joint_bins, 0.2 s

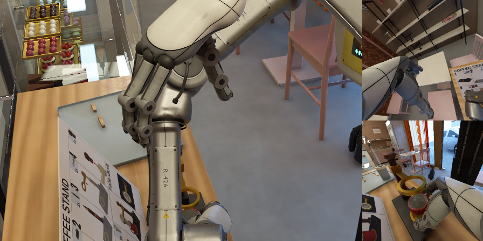R joints 77 13 -115 54 -74 102 57, 509 -146 54, 13 -65 -75, -98 -19 -1, 72, tips 11 7 134, 26 95 136, 7 96 136, -11 44 70. L joints 88 43 -43 106 66 -109 69, 663 95 566, 0 0 -100, -100 0 0, 104, tips 9 10 133, 25 -112 135, 7 -113 135, -11 -113 131. Torso joints 892. Base. Camera 921 519 899, -42 -69 -58, -83 56 -7

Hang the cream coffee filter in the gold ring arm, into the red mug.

130 121 131 125 131 132 132 176 128 128 128 128 128 128 128 128 128 128 128 128 128 128 128 128 128 128 128 255 128 128 128 128 128 128 128 128 128 128 128 128 128 128 128 128
